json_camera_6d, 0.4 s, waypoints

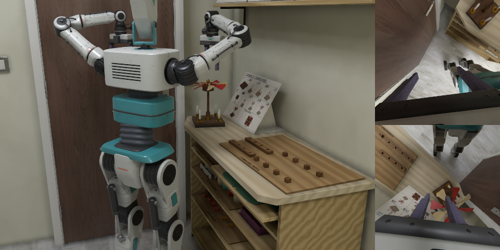R 132 -304 2040, 2 95 30, -78 -18 61, 49. L -357 -332 2123, 1 96 29, 83 15 -53, 128. Base. Camera 1492, -1 -96 -29
{"right": {"position": [0.132, -0.304, 2.040], "rotation": [-0.630, 0.246, -0.736, -0.776, -0.176, 0.605], "gripper": 0.049}, "left": {"position": [-0.357, -0.332, 2.123], "rotation": [0.556, -0.245, 0.795, 0.831, 0.151, -0.535], "gripper": 0.128}, "base": [0.000, 0.000, 0.000]}

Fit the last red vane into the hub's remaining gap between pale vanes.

{"right": {"position": [0.159, -0.285, 1.954], "rotation": [-0.631, 0.236, -0.739, -0.776, -0.170, 0.608], "gripper": 0.117}, "left": {"position": [-0.357, -0.331, 2.123], "rotation": [0.556, -0.245, 0.794, 0.831, 0.153, -0.534], "gripper": 0.128}, "base": [0.000, 0.000, 0.000]}
